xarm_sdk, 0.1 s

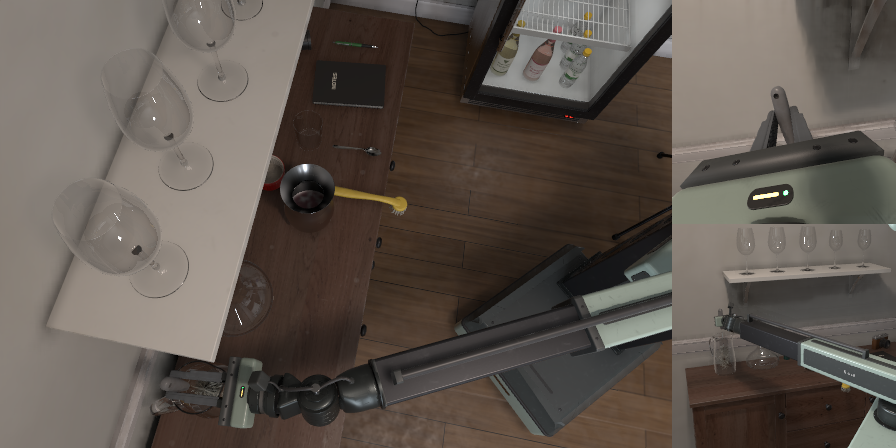R 1062 -439 308, 76 -63 -16, -64 -77 0, 23. Camera 864 -254 1222, -21 -29 -93, -83 56 1
arm.set_servo_cartesian([1062.5, -439.4, 307.9, 179.6, -80.9, -39.4])
arm.set_gripper_position(180)

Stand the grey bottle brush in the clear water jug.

arm.set_servo_cartesian([1067.4, -445.0, 296.1, 180.9, -78.3, -40.6])
arm.set_gripper_position(0)
